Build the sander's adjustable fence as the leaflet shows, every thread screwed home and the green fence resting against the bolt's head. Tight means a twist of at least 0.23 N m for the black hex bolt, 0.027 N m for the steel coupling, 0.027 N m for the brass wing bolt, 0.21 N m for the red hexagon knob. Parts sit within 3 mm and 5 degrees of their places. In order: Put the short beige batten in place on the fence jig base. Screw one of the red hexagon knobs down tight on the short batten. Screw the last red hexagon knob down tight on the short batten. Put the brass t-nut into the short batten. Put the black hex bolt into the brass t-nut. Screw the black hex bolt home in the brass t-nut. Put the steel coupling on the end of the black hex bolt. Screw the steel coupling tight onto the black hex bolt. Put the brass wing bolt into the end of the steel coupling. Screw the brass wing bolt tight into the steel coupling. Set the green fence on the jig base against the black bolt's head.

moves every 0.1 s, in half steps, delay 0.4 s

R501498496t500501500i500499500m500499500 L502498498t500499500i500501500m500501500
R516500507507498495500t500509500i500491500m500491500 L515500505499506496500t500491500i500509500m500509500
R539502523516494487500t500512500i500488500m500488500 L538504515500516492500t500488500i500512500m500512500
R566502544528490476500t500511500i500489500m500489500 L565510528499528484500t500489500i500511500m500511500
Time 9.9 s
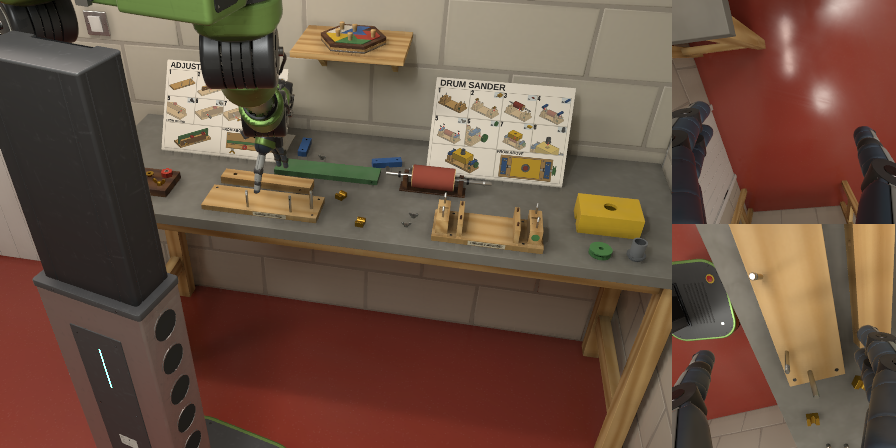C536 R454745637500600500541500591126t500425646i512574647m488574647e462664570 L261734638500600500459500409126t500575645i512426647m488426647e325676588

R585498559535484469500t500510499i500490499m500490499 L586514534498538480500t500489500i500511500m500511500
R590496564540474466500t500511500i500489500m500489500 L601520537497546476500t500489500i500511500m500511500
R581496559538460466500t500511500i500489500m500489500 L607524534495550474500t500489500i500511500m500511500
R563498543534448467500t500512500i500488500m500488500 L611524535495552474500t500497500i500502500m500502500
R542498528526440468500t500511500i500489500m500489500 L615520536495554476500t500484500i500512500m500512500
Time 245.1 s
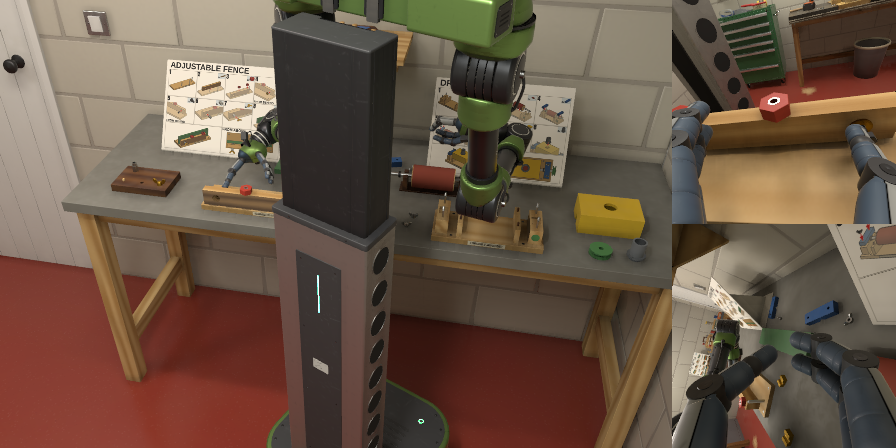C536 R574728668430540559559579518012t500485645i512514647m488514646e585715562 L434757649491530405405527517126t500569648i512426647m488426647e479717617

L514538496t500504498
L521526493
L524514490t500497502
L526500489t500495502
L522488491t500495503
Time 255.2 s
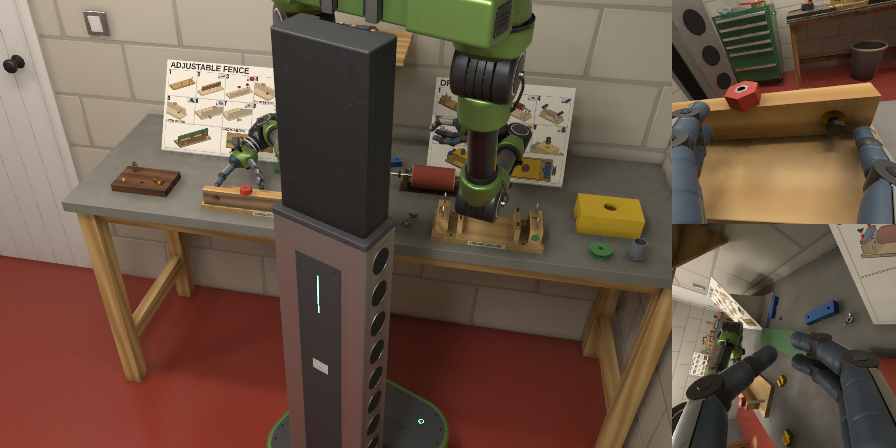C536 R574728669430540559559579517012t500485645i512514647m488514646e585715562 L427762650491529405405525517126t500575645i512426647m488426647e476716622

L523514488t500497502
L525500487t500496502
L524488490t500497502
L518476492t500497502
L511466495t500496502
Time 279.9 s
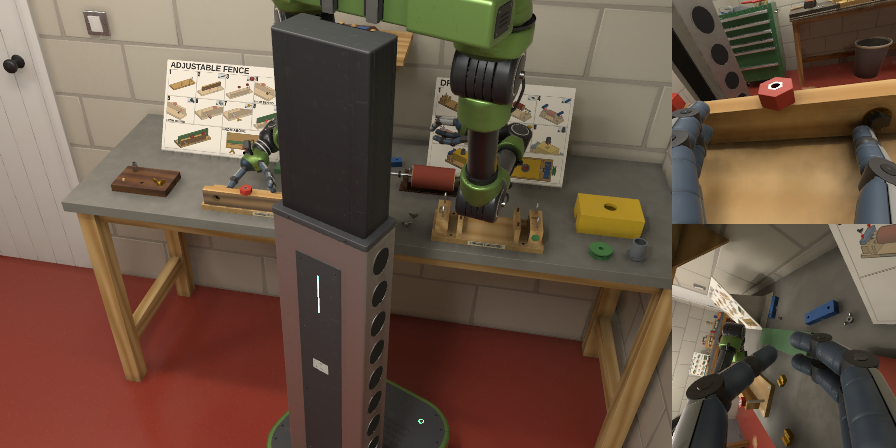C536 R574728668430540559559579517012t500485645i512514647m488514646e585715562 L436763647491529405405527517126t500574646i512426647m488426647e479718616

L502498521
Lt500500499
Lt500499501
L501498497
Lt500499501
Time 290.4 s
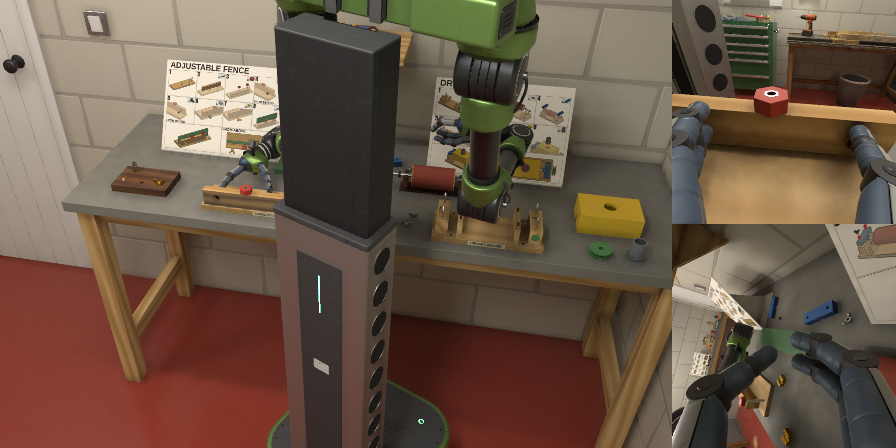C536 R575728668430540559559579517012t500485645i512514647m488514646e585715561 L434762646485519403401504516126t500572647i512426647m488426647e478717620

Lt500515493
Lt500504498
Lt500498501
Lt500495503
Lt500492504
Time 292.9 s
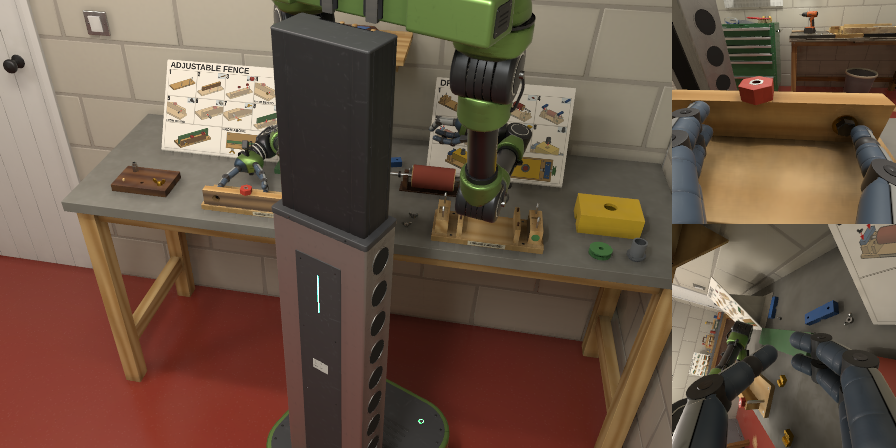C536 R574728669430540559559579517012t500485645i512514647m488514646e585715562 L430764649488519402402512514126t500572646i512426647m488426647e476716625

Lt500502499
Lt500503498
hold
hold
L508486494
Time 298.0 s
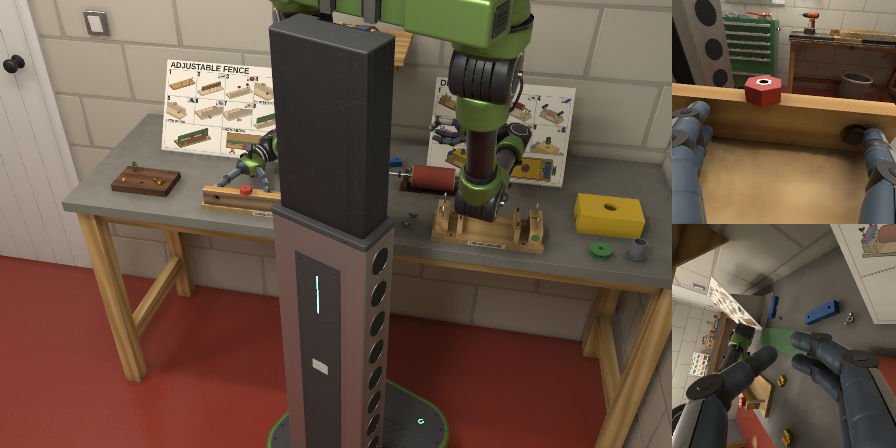C536 R574728668430540559559579517012t500485645i512514647m488514646e585715562 L432764646486519403401504515126t500582642i512426647m488426647e478716622

hold
L517520484
hold
L516522487
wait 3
Lt500485502
L502496480t500489502
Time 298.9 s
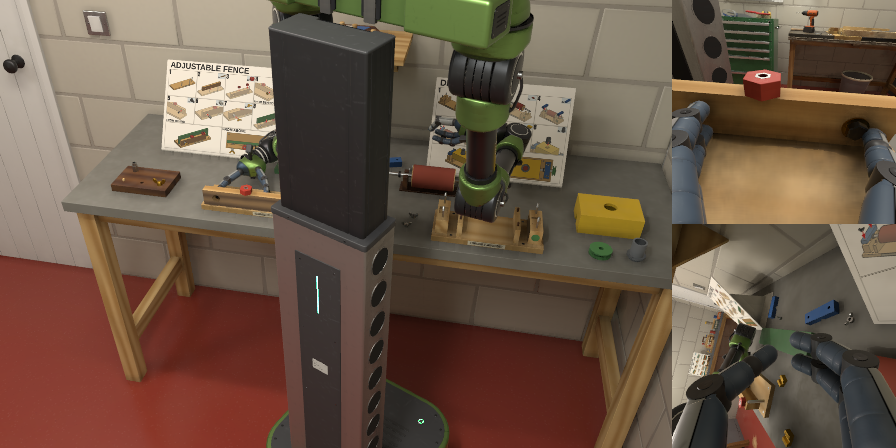C536 R574728669430540559559579517012t500485645i512514647m488514646e585715562 L432767647486520403401507515126t500581643i512426647m488426647e478717623

Lt500493501
Lt500496501
Lt500499500
Lt500503500
L501498487t500505499
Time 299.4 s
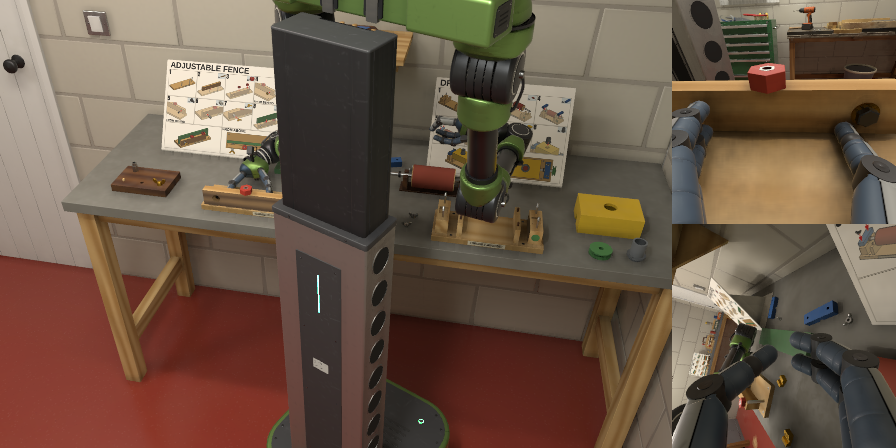C536 R574728669430540559559579517012t500485645i512514647m488514646e585715561 L434768647486520403402513517115t500558651i512426647m488426647e478717622

L501498497t500508498
L502496510t500510497
L501494519t500512496
L504486524t500510496
L505472522t500509496
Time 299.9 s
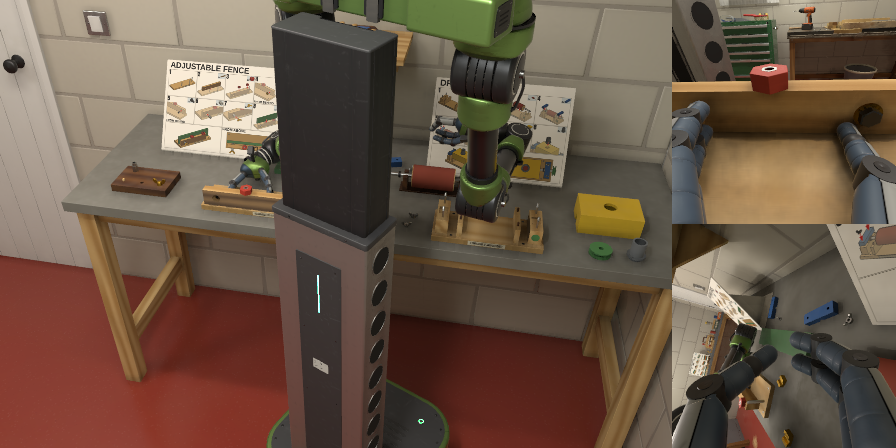C536 R574728669430540559559579517012t500485645i512514647m488514646e585715561 L434767647486520403402513517118t500561650i512426647m488426647e478717621

L504468514
L502476504t500502499
Lt500499500
L500496496t500499501
hold
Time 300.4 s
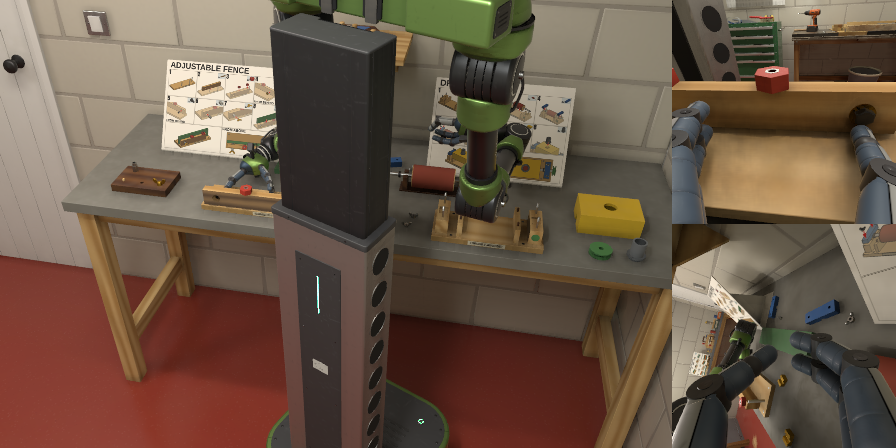C536 R574728669430540559559579517012t500485645i512514647m488514646e585715562 L435766650489519402402513513126t500574646i512426647m488426647e477715626

hold
L503470507507510497500
L508446518515520494500
L523446549534522492500
L537468578550518490500
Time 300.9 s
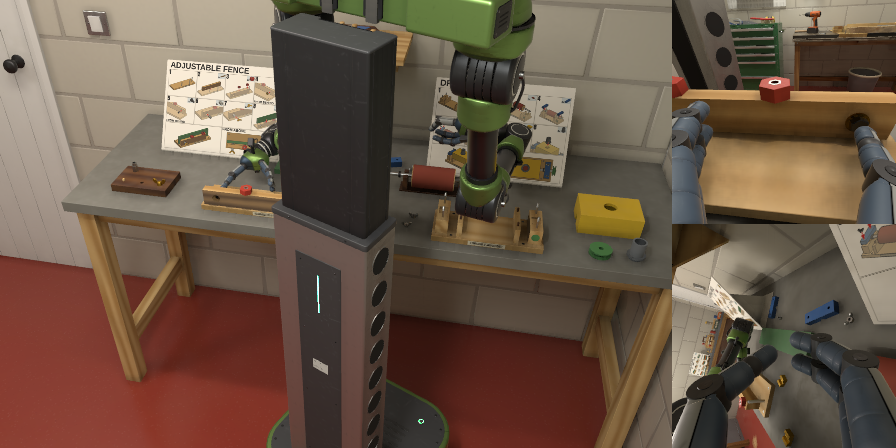C536 R574728669430540559559579517012t500485645i512514647m488514646e585715562 L435763651489519402402513513126t500576645i512426647m488426647e477716626

L543492597560506484500
L541502602563498474500
L531502595558490463500
L521496587554486453500
L511484578551486446500
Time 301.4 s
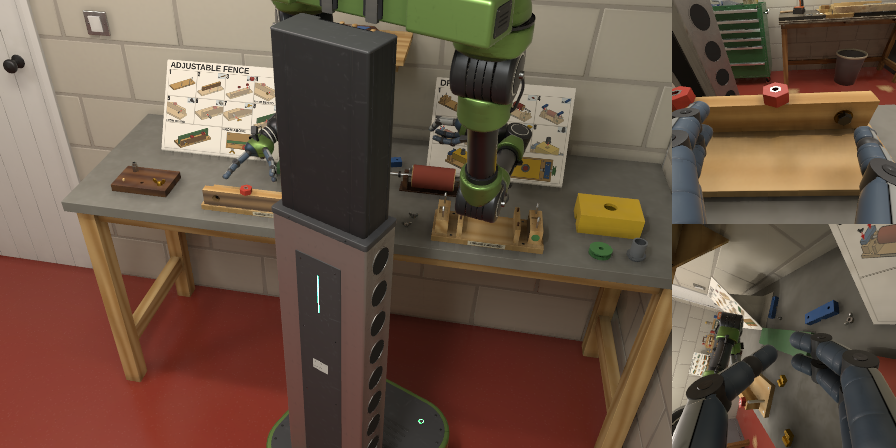C536 R574728668430540559559579517012t500485645i512514647m488514646e585715562 L438756658480534408404513525126t500576646i512426647m488426647e480717621

L506474571549486445500
L510468565548488443500
L521470561545488442500
L540476559542488439500
L563484556537488437500
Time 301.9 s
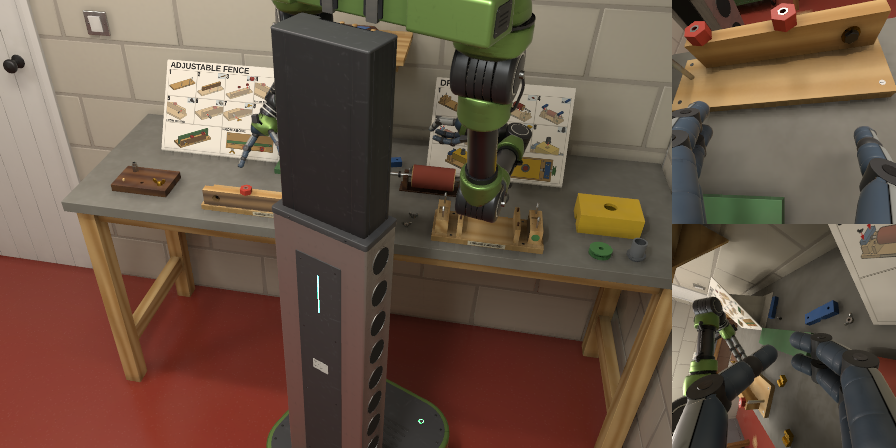C536 R574728669430540559559579517012t500485645i512514647m488514646e585715562 L445757678500571430408527528126t500576646i512426647m488426647e478715628

L588492550529486436500
L611498543522482432500
L626496532513480432500
L631492523504478431500
L632488516493476431500
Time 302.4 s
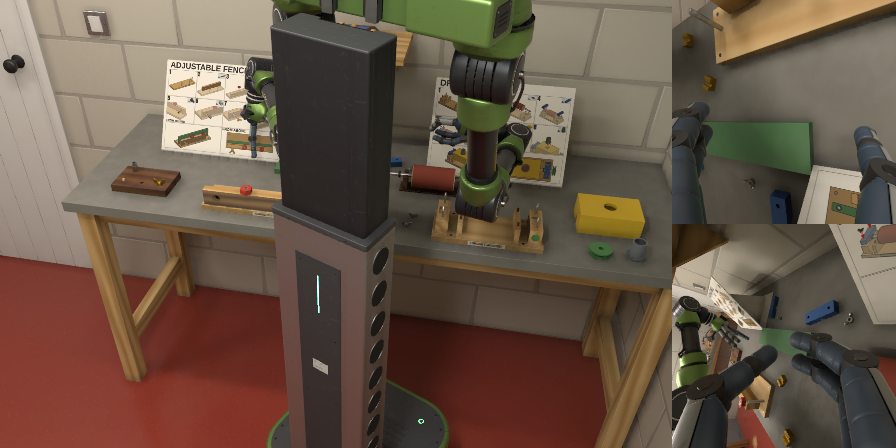C536 R574728669430540559559579517012t500485645i512514647m488514646e585715562 L451752693538581455423554533126t500576646i512426647m488426647e472713631

L632486510485474433500
L630482504477474434500
L625478498473474435500
L618472492467476438500
L611470486464476439500
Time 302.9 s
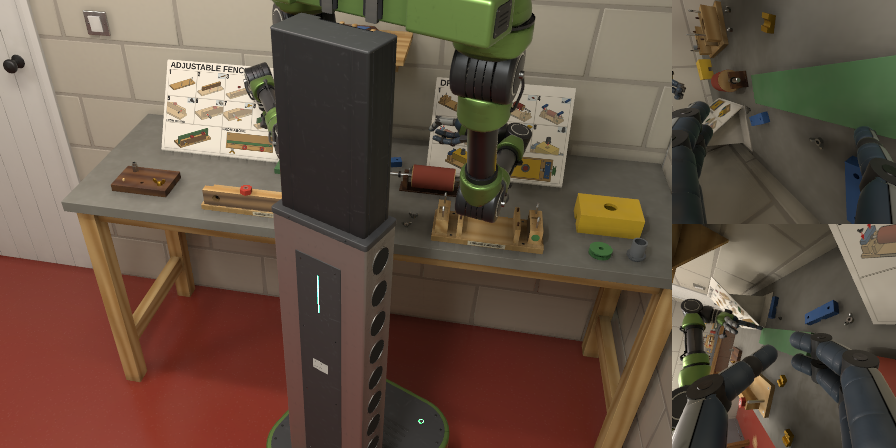C536 R574728669430540559559579517012t500485645i512514647m488514646e585715562 L477750700577556470452582530126t500575646i512426647m488426647e472714631

L600468486458478442500
L591466490455480443500
L585464491453484444500
L581460492449486445500
L579458491448488448500
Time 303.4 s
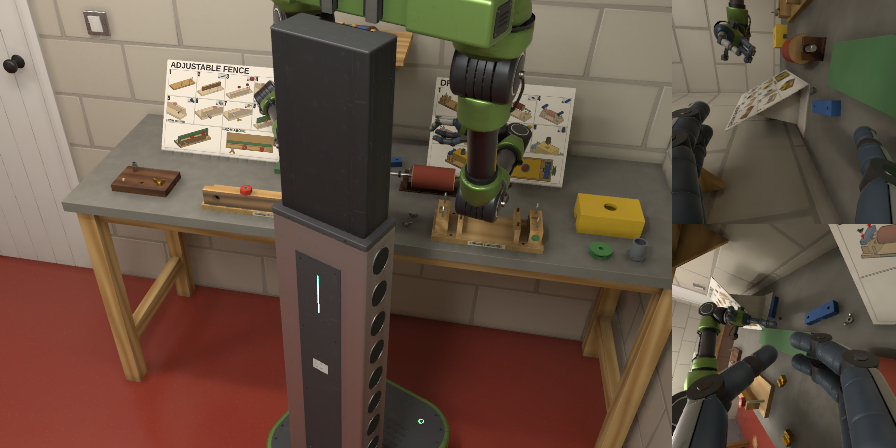C536 R574728669430540559559579517012t500485645i512514647m488514646e585715562 L502744701597511479490599506126t500575646i512426647m488426647e475715629

L579456487444492450500
L581454477443498452500
L586450468444504454500
L587450459446510460500
L587450455450514464500
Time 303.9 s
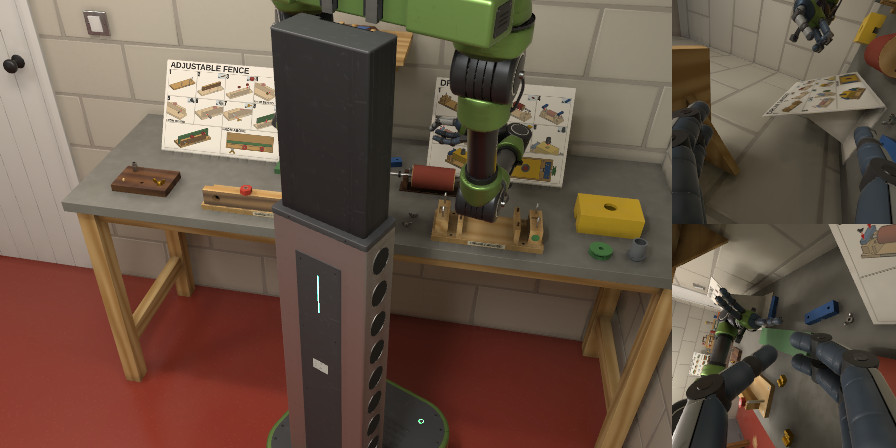C536 R574728669430540559559579517012t500485645i512514647m488514646e585715562 L520735700594467495530592474126t500575646i512426647m488426647e479716625

L579454450455518471500
L569458447460518476500
L555464451466518480500
L542472456472516484500
L527484471480510489500
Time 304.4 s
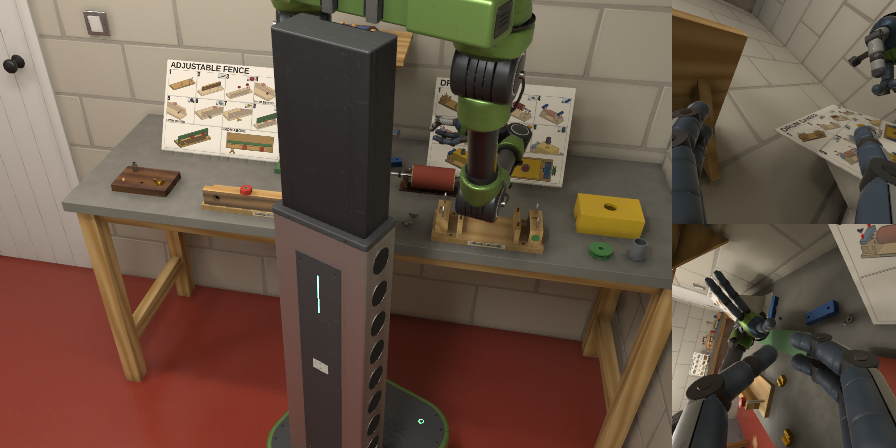C536 R574728669430540559559579517012t500485645i512514647m488514646e585715562 L538725695580441512553561441126t500575646i512426647m488426647e483718617

hold
L504496494
L498498496500502500500
hold
hold
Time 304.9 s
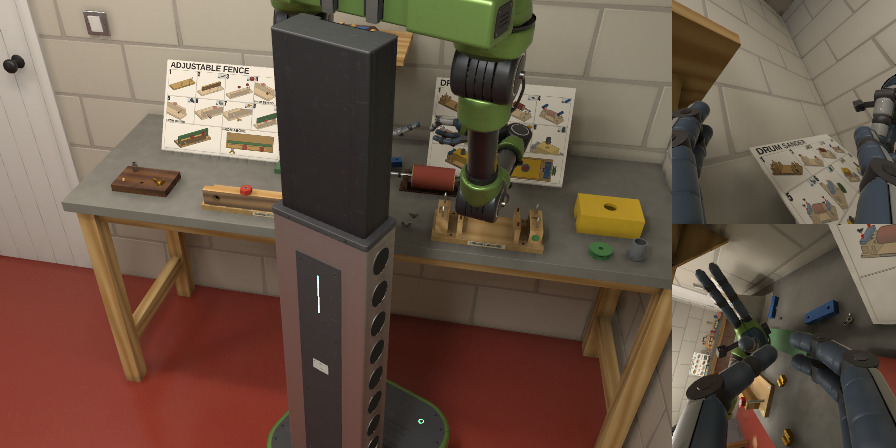C536 R574728668430540559559579517012t500485645i512514647m488514646e585715562 L549718686573434519552536423126t500575646i512426647m488426647e485719609

hold
B500501502
B501503507
B502506515
B503510524
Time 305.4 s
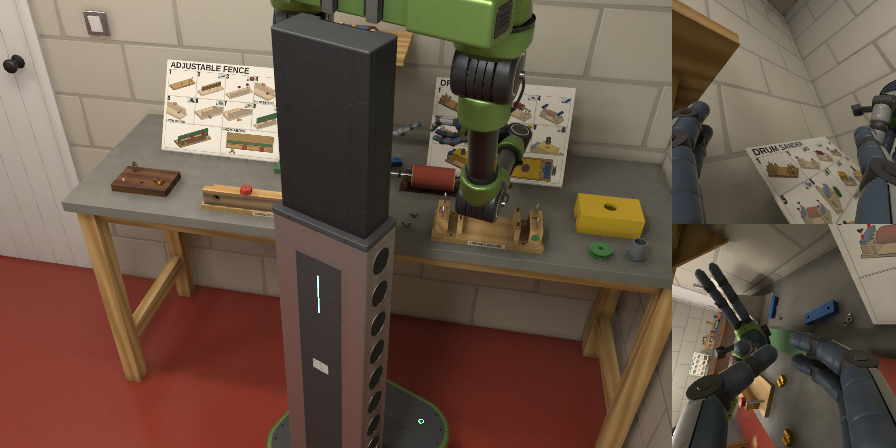C536 R574728669430540559559579517012t500485645i512514647m488514646e585715562 L549718685573434519552535422126t500575646i512426647m488426647e485719609

L498500501 B503514532
B504518539
B505521547
B505523554
B505526560
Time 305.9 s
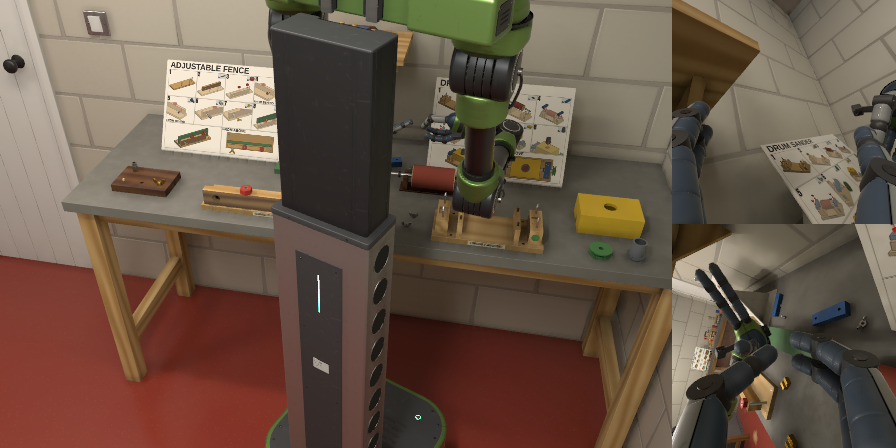C536 R566728674427540555558579521012t500485645i512514647m488514646e583715566 L541718689572434522556535425126t500575646i512426647m488426647e481719609

B506528565
B507531571
B507533576
B507535579
B507536582
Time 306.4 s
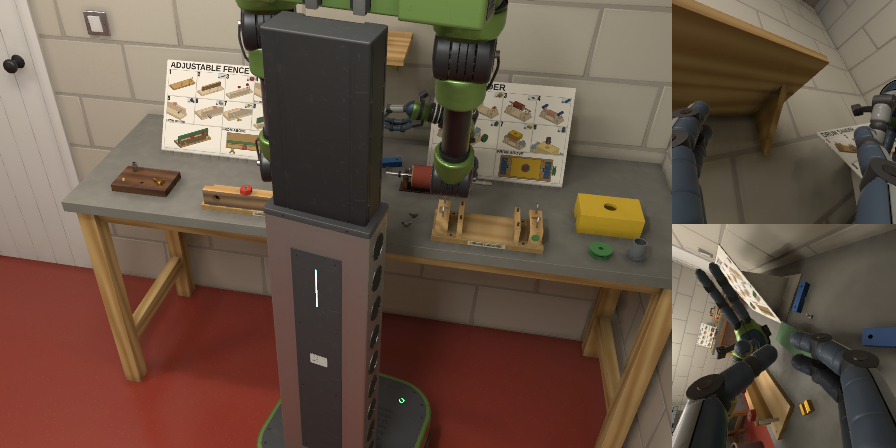C536 R534728690418540540553579531012t500485645i512514647m488514646e572715586 L506718700566434536569535437126t500575646i512426647m488426647e463719610

B507537585
B507537586
B507537586
B507537586
B507537585
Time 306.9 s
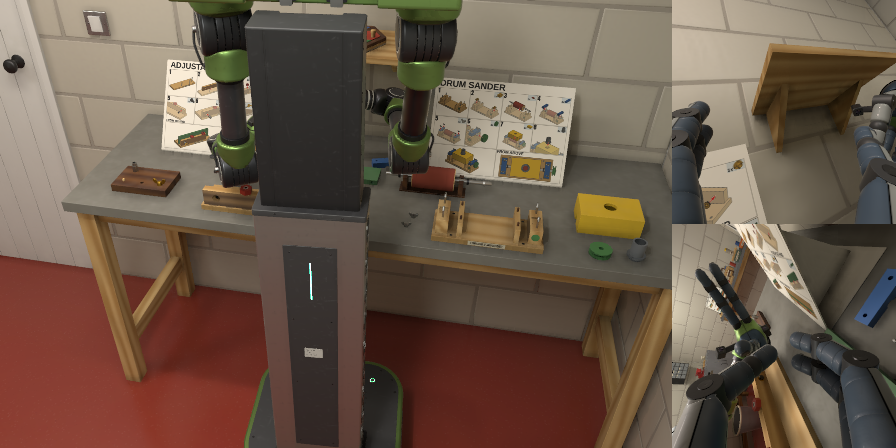C536 R481728702410540515542579545012t500485645i512514647m488514646e548715612 L452718704553434553584535459126t500575646i512426647m488426647e437719606

B507536583
B507535580
B506534577
B506532572
B506529567
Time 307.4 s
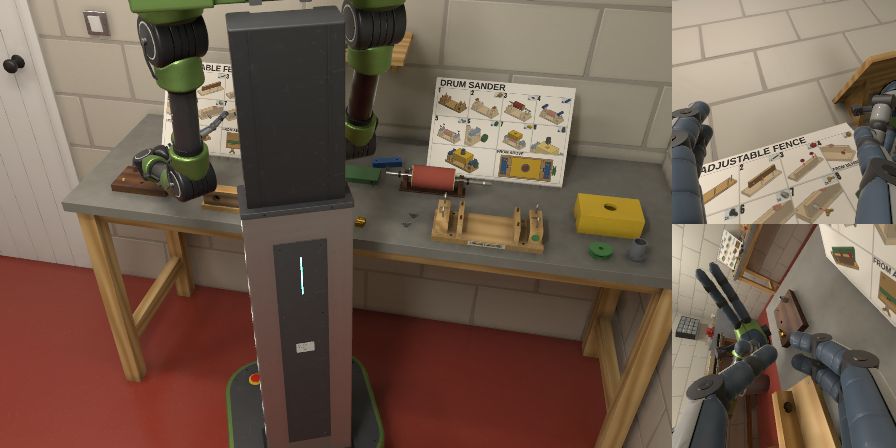C536 R422728697409540486526579556012t500485645i512514647m488514646e513715632 L393718690534434567593535487126t500575646i512426647m488426647e410719592

B506526562
B505524556
B505521549
B504518542
B504515534
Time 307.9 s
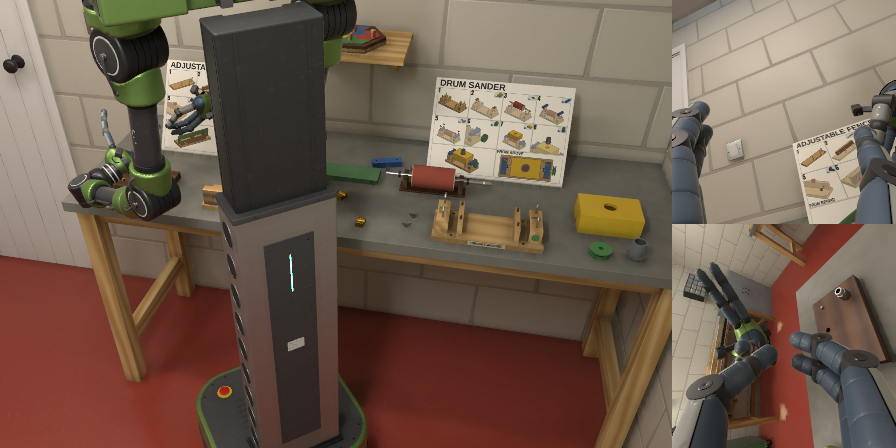C536 R375728678416540463511579561012t500485645i512514647m488514646e479715640 L349718664515434573593535512126t500575646i512426647m488426647e391719573

B503512526
B502508518
B501504510
hold
hold
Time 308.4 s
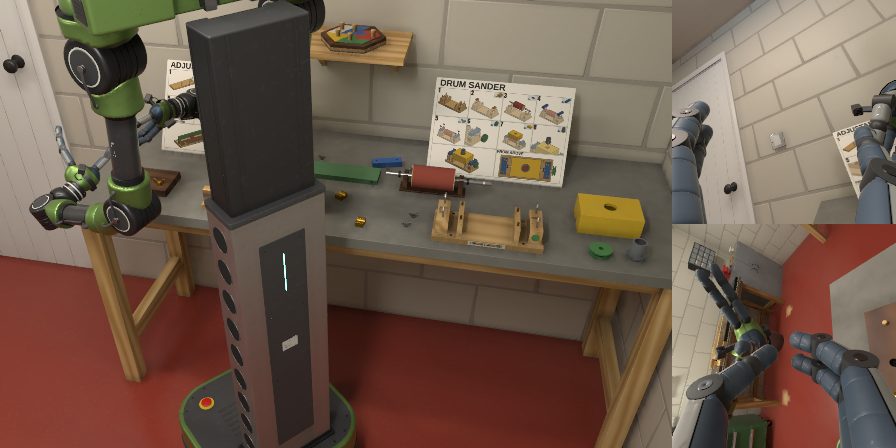C536 R350728661423540450501579562012t500485645i512514647m488514646e457715641 L327718643504434575590535526126t500575646i512426647m488426647e382719559

hold
hold
hold
R485522504506508482500t500496500i500504500m500504500 L513516497t500495500i500505500m500504500
R470544511510518464500t500492500i500508500m500508500 L527536496t500488500i500512500m500512500
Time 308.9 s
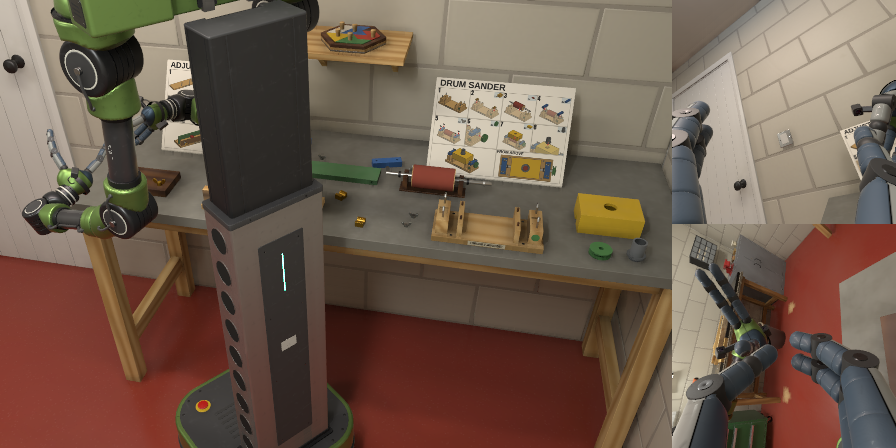C536 R347728659424540448499579562012t500485645i512514647m488514646e453715640 L324718640502434575589535529126t500575646i512426647m488426647e380719556

R461558518516526449500 L545558495502500499500i500512500m500512500
R462558523518530442500t500495500 L555568495t500490499i500511499m500511499
R468550528520532438500 L563576493502498499500t500489500i500511500m500511500
R475542533517534438500m500501500 L568578489t500489500i500511500m500511500
R480532542516536439500 L573578488t500488500i500512500m500512500
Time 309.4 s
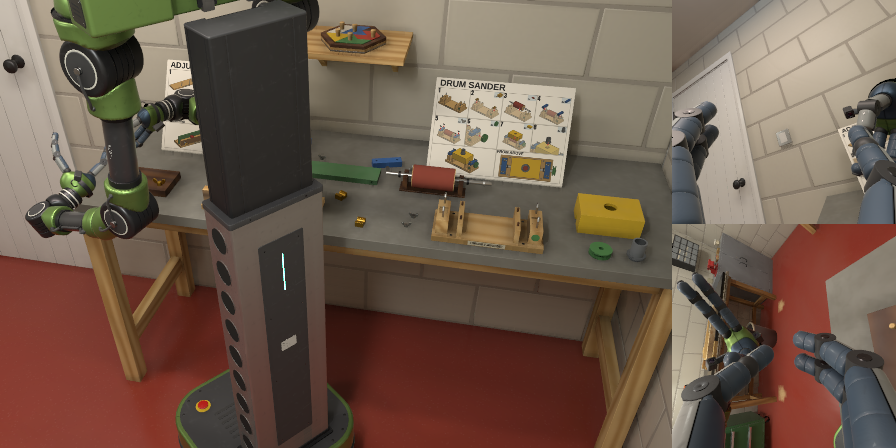C536 R344733660427550454512576564021t500480646i512518647m488518646e452715640 L326721640502434575589535529116t500567646i512434647m488434647e381719556

R482522548517540441500 L576576486t500489500i500512500m500512500
R486516557515542442500 L574568484t500489500i500512500m500512500
R490512562515542442500 L572562481t500489500i500512500m500512500
R499510567514540440500 L565552479498500501500t500488500i500512500m500512500
R507506566514540440500 L561546477t500488500i500512500m500512500
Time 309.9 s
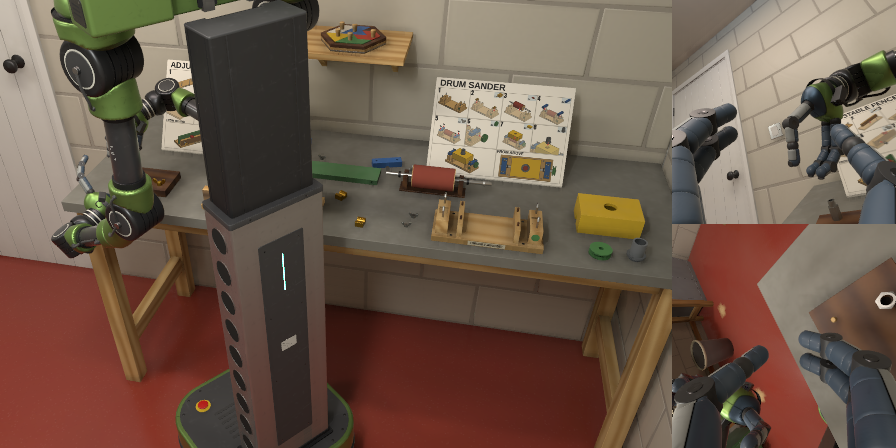C536 R338744667449583476556553564028t500477646i512522647m488522646e447713641 L339737638500433574589533530083t500551646i512451647m488451647e384719554

R517504560515542442500 L554540478500500503500t500488500i500512500m500512500
R521504549515542448500 L549534481t500494500i500503500m500503500
R518514532513532462500 L542528485t500494499i500504499m500504499
R514526517507518477500 L535520490498500501500t500496500i500504500m500504500
R509524505504508489500 L523512494t500495499i500504499m500504499
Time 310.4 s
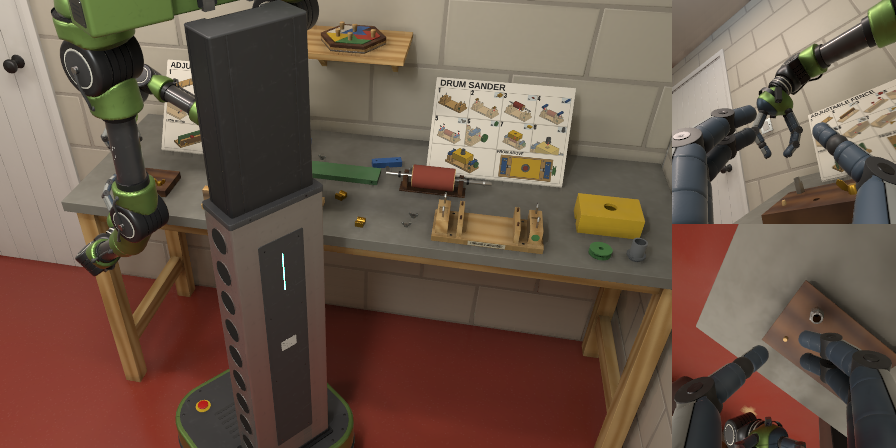C536 R337747681485599495588516546028t500477646i512522647m488522647e435708646 L353749634500433574589534530048t500534646i512469647m488468647e387719553

R506514501 L515506496t500490497i500508498m500508498
Lt500498500i500501500m500501500
Lt500494499i500504500m500504500
R502500499 Lt500503501i500498501m500498501
L500498500t500503501i500499501m500499501
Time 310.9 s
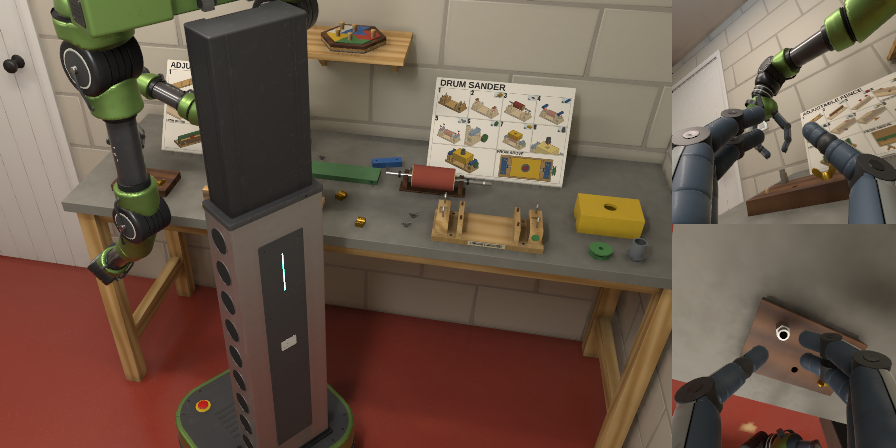C536 R341751687507600502595493530028t500477646i512522647m488522647e428703648 L360754631501433575589535530032t500525645i512476646m488475646e389719551

hold
hold
L500498500
hold
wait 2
R500520500500498500500
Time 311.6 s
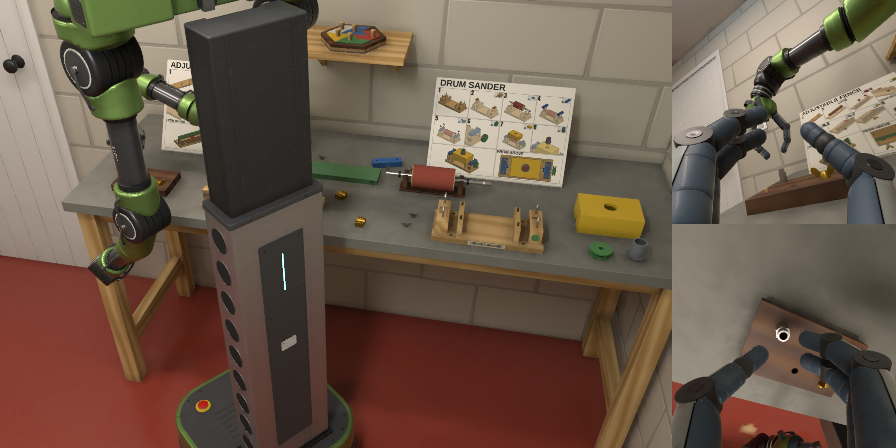C536 R341751686507600502595493529028t500477646i512522647m488522647e428703648 L360755631501434575589535530030t500524645i512477647m488477647e389719551

R499542498500496503500
R500554497
R502552496500496503500
R503540498
R504530499
R503518500
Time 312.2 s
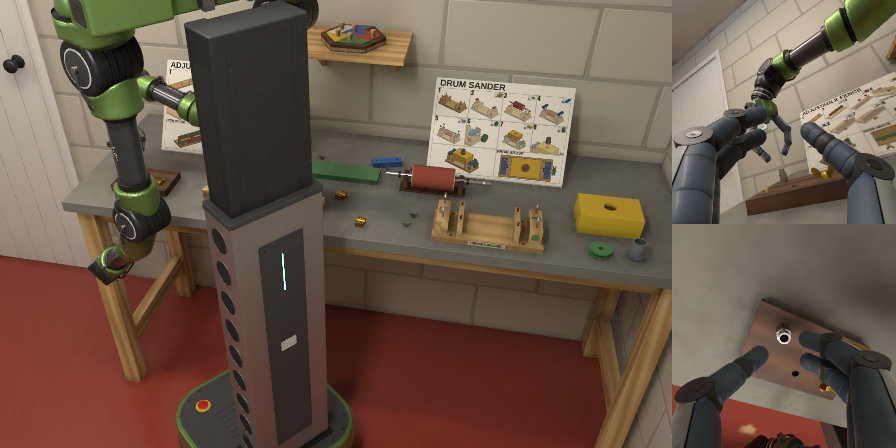C536 R340754687507600502595493530028t500477646i512522647m488522647e428703648 L360755631501434575589535530030t500524645i512477647m488477647e389719551

hold
hold
hold
hold
Rt500505500i500494500m500495500
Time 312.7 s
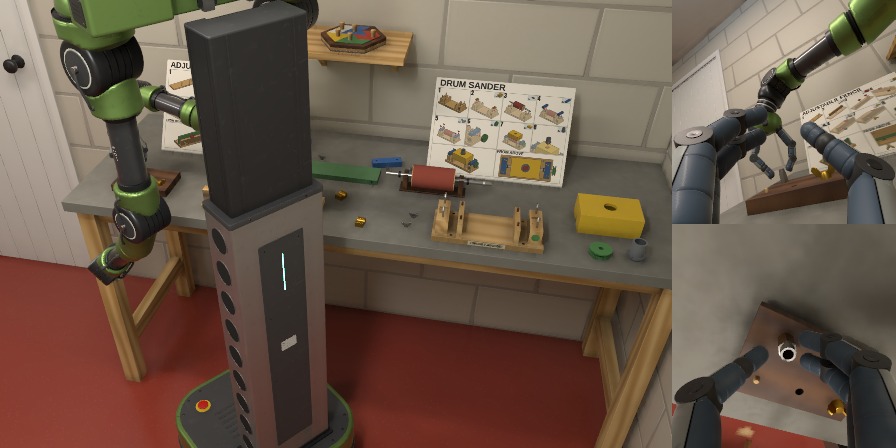C536 R340763686506600502595494532028t500477646i512522647m488522647e429704648 L360755631501434575589535530030t500524645i512477647m488477647e389719551

hold
Rt500505500i500494500m500495500
Rt500505500i500494500m500495500
Rt500505500i500494500m500495500
Rt500505500i500494500m500495500
Rt500505500i500494500m500495500
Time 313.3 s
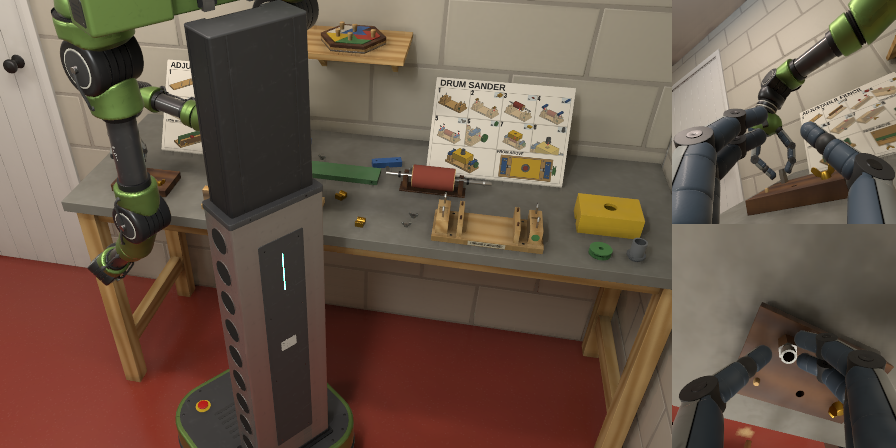C536 R340763686506600502595494532020t500481646i512517647m488518647e428704648 L360755631501434575589535530030t500524645i512477647m488477647e389719551

Rt500501500i500497500m500495500
Ri500499499m500494500
Rm500494499
R503486498m500493499 L502496503
R502462493497500500500t500504498i500496499m500497498 L502492509
R508444478486500501500t500508497i500494498m500496497 L501486514
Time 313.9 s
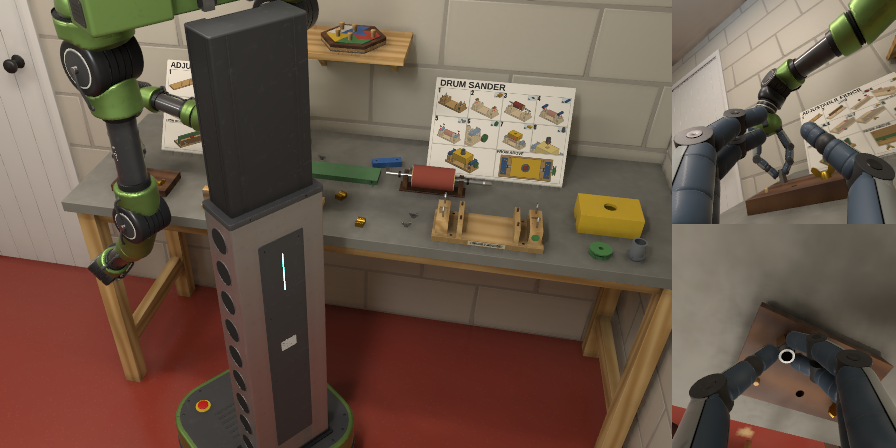C536 R340763686506600502595494532008t500486646i512511648m488512647e428704648 L360755631501434575589535530030t500524645i512477647m488477647e389719551

R518442452467500503500m500498498 L501482520
R531450430450500504500t500505499i500496499m500498499 L501478520
R541456416441498506500m500497499 L502478519
R545454415437496507500t500505498i500495498m500496499 L501480517
R548452416435494508500i500494498 L501482517
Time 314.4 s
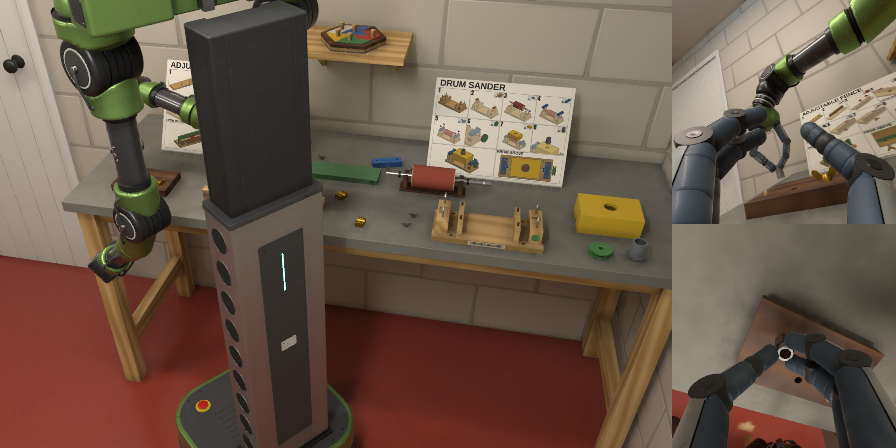C536 R341757684505600498595496532004t500487645i512509646m488508646e429704647 L360753633501434575589535530030t500524645i512477647m488477647e389719551

R548446426438492509500 L502482516
R549444436442490508500t500505498 L502484516
R546444448448490508500 L501484514
R542448456455490508500 L501486514
R538454465463490509500 L502488512
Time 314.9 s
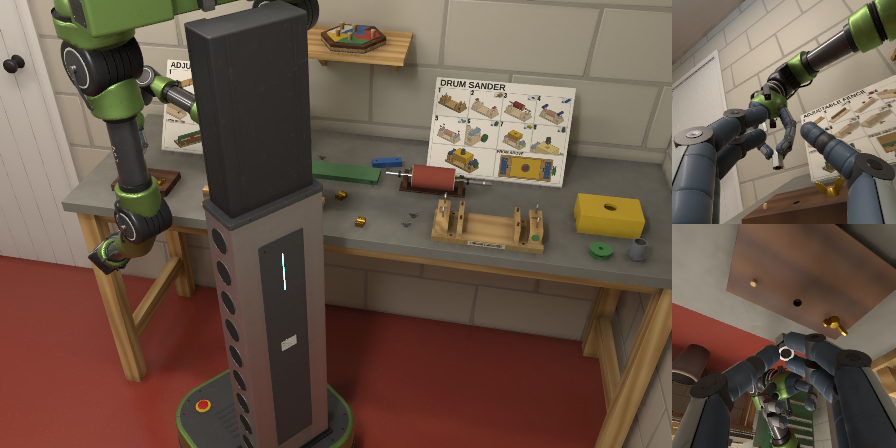C536 R349747667501591458594514532003t500488645i512509647m488508646e435707647 L360749637501434575589535530030t500524645i512477647m488477647e390719550

R532460472469492506500 L503490510
R523470481478494505500t500504498m500497499 L503492508
Rt500504499i500495498m500498499
R508492494t500503499
R503498498
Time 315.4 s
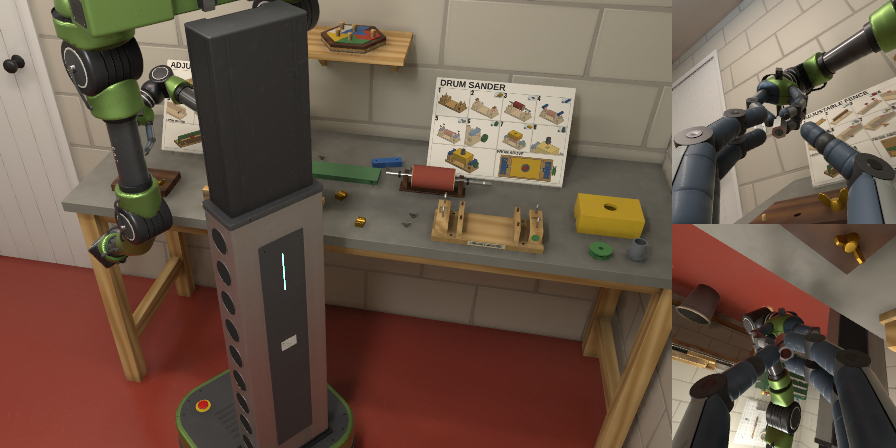C536 R357736656500572431590530531003t500488645i512509647m488507646e440709647 L360746640501434575589535530030t500524645i512477647m488477647e390719549

hold
L502498499
L501496502
L501482517498490507500
L501468533494482512500
L501462537496482511500
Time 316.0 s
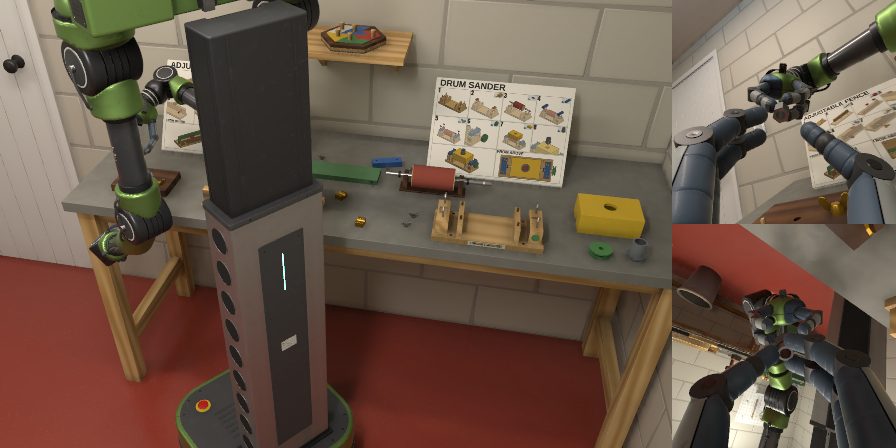C536 R359734654500567426589534531004t500488645i512509647m488508646e442710647 L360746641501434575589535530030t500524645i512477647m488477647e390719549

L502466529
L504478518
hold
Rm500499500 L500496503
hold
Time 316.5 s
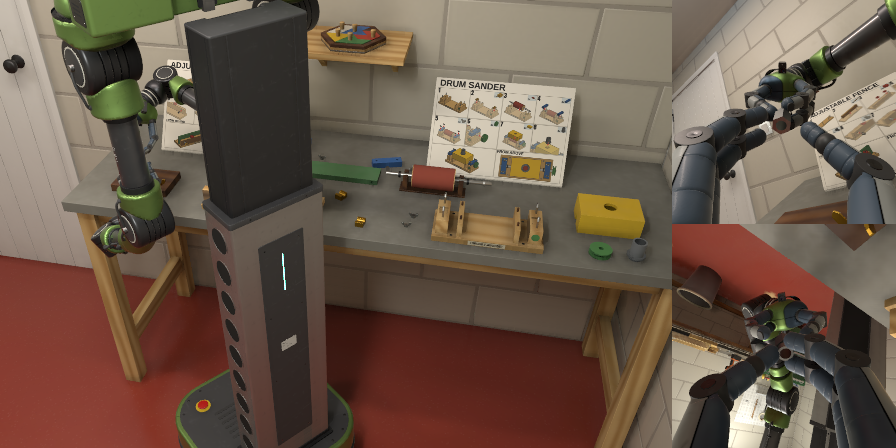C536 R359734654500567426589534531004t500488645i512509647m488508646e442710647 L360741646498435576584540536030t500524645i512477647m488477647e392718546

hold
hold
hold
hold
L503500498
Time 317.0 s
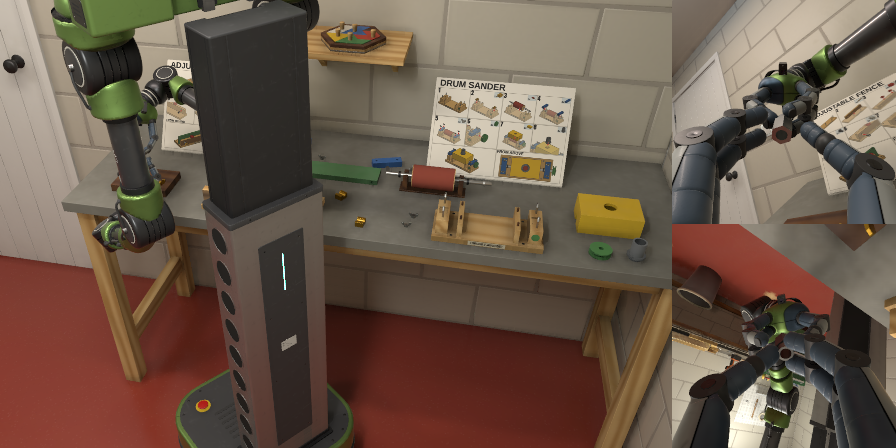C536 R359734654500567426589534531004t500488645i512509647m488508647e442710647 L360739648498435576584540537030t500524645i512477647m488477647e393718546

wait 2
Lt500495500i500505500m500505500
hold
Lt500495500i500505500m500505500
Lt500495500i500505500m500506500
Lt500495500i500505500m500505500
Lt500495500i500505500m500506500
Lt500495500i500506500m500506500
Lt500499500i500506500m500501500
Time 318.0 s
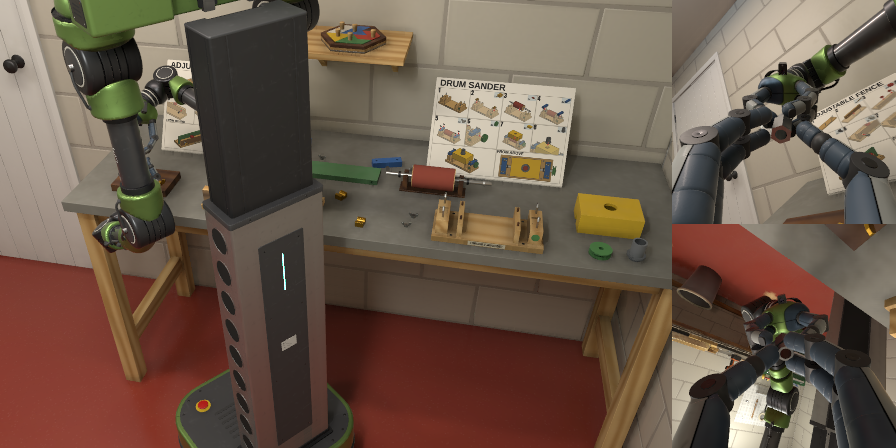C536 R359734654500567426589534531004t500488645i512509647m488508647e442710647 L360740648498435576584540537021t500520645i512481647m488481647e393718545

Lt500501500i500506500m500500499
Li500506500
Li500506499
Lt500495498i500502498m500504499
Lt500491496i500503497m500507498
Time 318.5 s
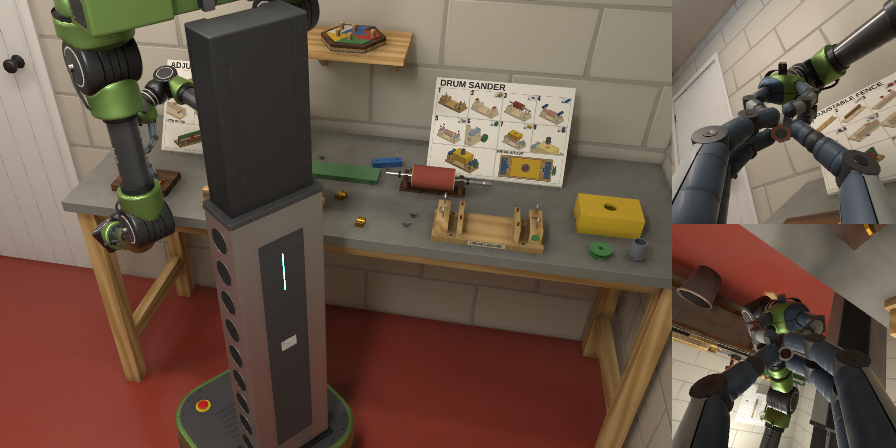C536 R359734654500567426589534531004t500488645i512509647m488508647e442710647 L360740648498435576584540537010t500514646i512488647m488486648e393718545

Lt500494498i500501499m500505499
Rt500503499i500496498 Lt500494498i500504498m500506498
Rt500501500i500499500m500499500 Lt500494498i500505498
Rt500499500i500501500m500501500
Rt500498500i500502500m500502500
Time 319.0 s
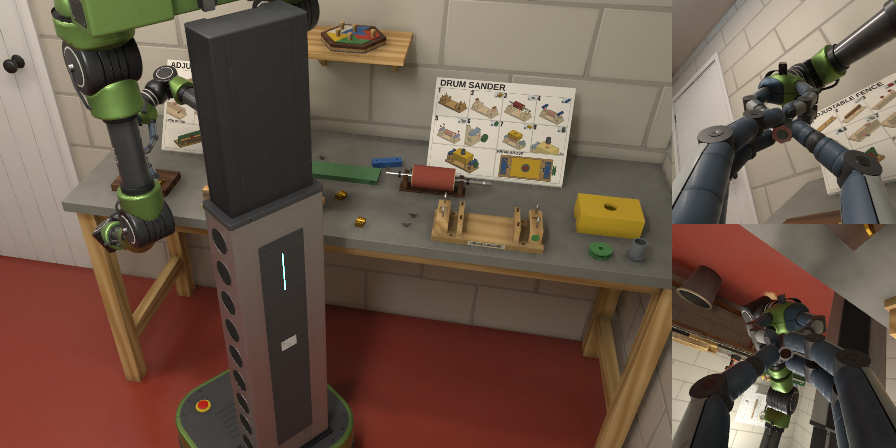C536 R359734654500567426589534531004t500488645i512509647m488508647e442710647 L360740648498435576584540537008t500514645i512491647m488486647e393718545

Rt500496500i500503500m500504500 Lm500506498
Rt500495500i500505500m500505500
Rt500492500i500511500m500511500
Rt500494500i500509500
hold
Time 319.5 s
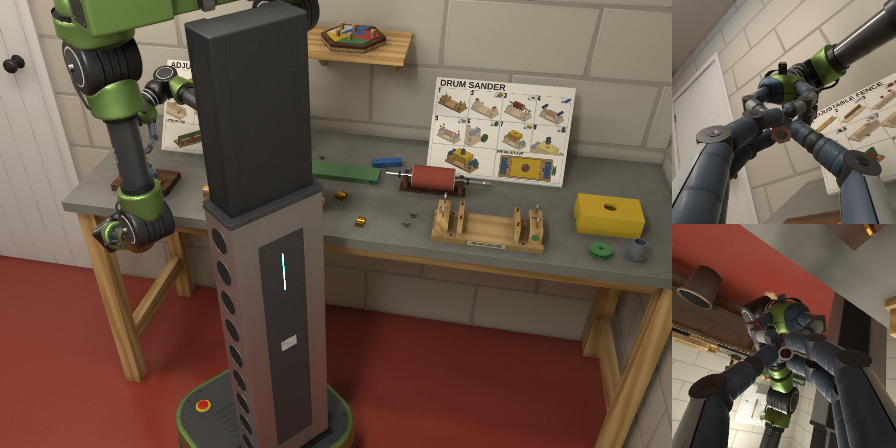C536 R359734654500567426589534531006t500486646i512510647m488509647e442710647 L360740648498435576584540537007t500513645i512491646m488486647e393718545

hold
hold
hold
R503496500
R502490509
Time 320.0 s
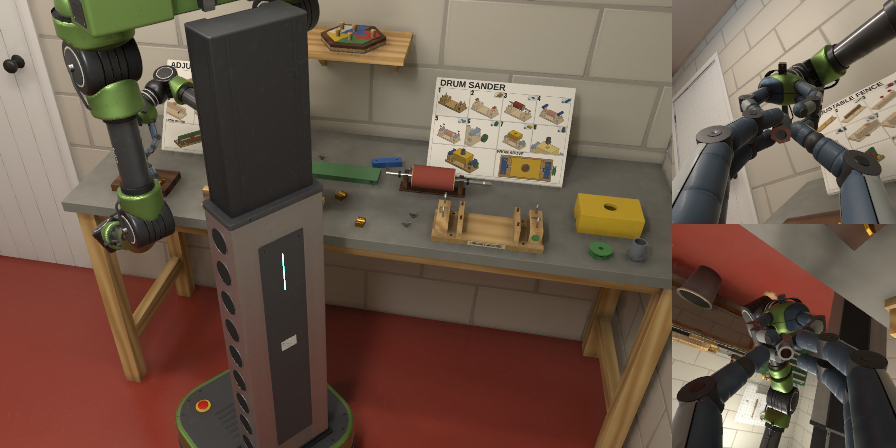C536 R359734654500567426589534531025t500478646i512520647m488520647e442710647 L360740648498435576584540537007t500513645i512491646m488487647e393718545

R501480520 L505502496
R502474529 L516512485495500494500
R504472530 L532526472489502486500
R505480522 L561538461482506471500
R503488510 L589546460478510459500
L609550464481518454500
L616550466482524455500
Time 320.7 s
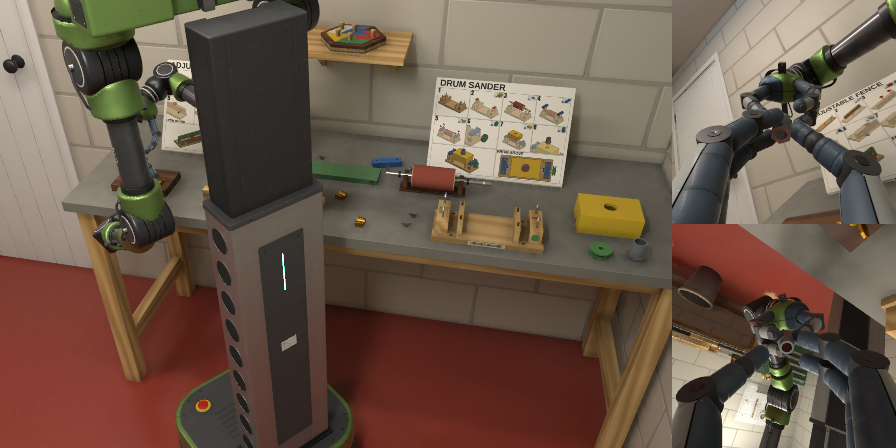C536 R359731657500567426589534531026t500478646i512521647m488521647e441709649 L360740647497436576584540537007t500513645i512491646m488487647e393718545

L614548463474528467500t500493498i500506498m500508498
L609546454461530480500t500492497m500508497
L604544448453532486500t500491497i500507497m500508497
L599546447450532486500
L590546449452532485500
